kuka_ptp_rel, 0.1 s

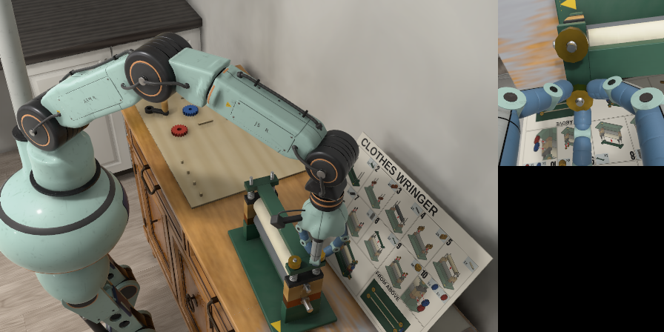R joints 54 47 59 3 71 -102, 381 -520 214, 0 0 -100, 68 73 0, 18, tips 0 -18 145, 14 7 145, -14 10 145. Torso joints 321. Base. Camera -50 -1070 1061, 33 67 -67, 90 -44 1

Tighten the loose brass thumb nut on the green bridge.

PTP_REL {A1 0.00, A2 -0.01, A3 0.02, A4 0.00, A5 0.05, A6 11.61}
GRIP(3.4)
